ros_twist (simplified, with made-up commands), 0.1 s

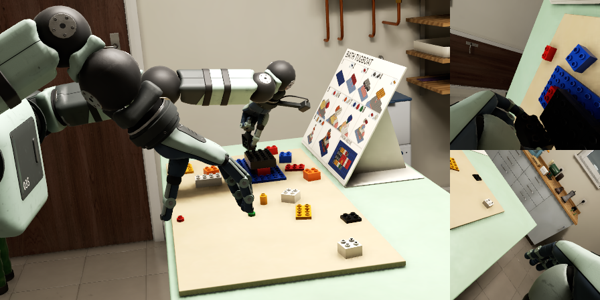R 464 -372 213, 0 0 -100, 98 21 0, 81, tips 13 -10 103, 18 89 104, 3 89 105, -11 90 102. L 559 386 95, -36 -9 -93, 25 -97 0, 27, tips 13 -12 105, 13 -67 105, 5 -37 54, -8 -34 49. Base. Camera 496 -1109 490, 0 96 -27, 100 -2 -8

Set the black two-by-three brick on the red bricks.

right_twist: {linear: {x: 0.000, y: 0.000, z: 0.000}, angular: {x: 0.00, y: 0.00, z: 0.00}}
right_gripper: {position: 0.081}
right_thumb: {thumb_x: 0.000, thumb_y: 0.000, thumb_z: 0.000}
right_index: {index_x: 0.000, index_y: 0.000, index_z: 0.000}
right_middle: {middle_x: 0.000, middle_y: 0.000, middle_z: 0.000}
right_ring: {ring_x: 0.000, ring_y: 0.000, ring_z: 0.000}
left_twist: {linear: {x: -0.003, y: 0.005, z: 0.063}, angular: {x: 0.01, y: 0.01, z: -0.03}}
left_gripper: {position: 0.012}
left_thumb: {thumb_x: 0.000, thumb_y: 0.000, thumb_z: 0.000}
left_index: {index_x: 0.000, index_y: 0.000, index_z: 0.000}
left_middle: {middle_x: 0.000, middle_y: 0.000, middle_z: 0.000}
left_ring: {ring_x: 0.000, ring_y: 0.000, ring_z: 0.000}
cmd_vel: {linear: {x: 0.000, y: 0.000}, angular: {z: 0.00}}
